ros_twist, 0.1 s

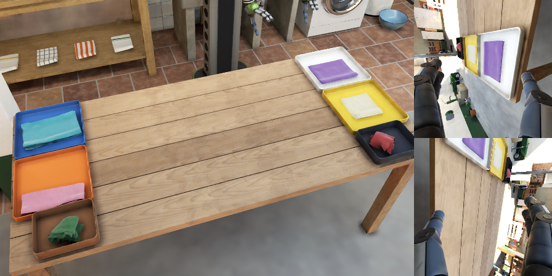R 493 -55 232, 82 21 -53, 51 13 85, 126, tips 0 -76 145, 12 74 146, -12 74 147. L 502 247 234, 82 -23 -53, -51 14 -85, 126, tips 0 75 145, 12 -74 146, -12 -74 147. Base. Camera 2076 -1100 1393, -61 27 -74, 41 91 0

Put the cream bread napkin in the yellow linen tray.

right_twist: {linear: {x: 0.000, y: 0.000, z: 0.000}, angular: {x: 0.00, y: 0.00, z: 0.00}}
right_gripper: {position: 0.126}
right_thumb: {thumb_x: 0.000, thumb_y: 0.000, thumb_z: 0.000}
right_index: {index_x: 0.000, index_y: 0.000, index_z: 0.000}
right_middle: {middle_x: 0.000, middle_y: 0.000, middle_z: 0.000}
left_twist: {linear: {x: 0.000, y: 0.000, z: 0.000}, angular: {x: 0.00, y: 0.00, z: 0.00}}
left_gripper: {position: 0.126}
left_thumb: {thumb_x: 0.000, thumb_y: 0.000, thumb_z: 0.000}
left_index: {index_x: 0.000, index_y: 0.000, index_z: 0.000}
left_middle: {middle_x: 0.000, middle_y: 0.000, middle_z: 0.000}
cmd_vel: {linear: {x: -0.040, y: -0.003}, angular: {z: 0.00}}
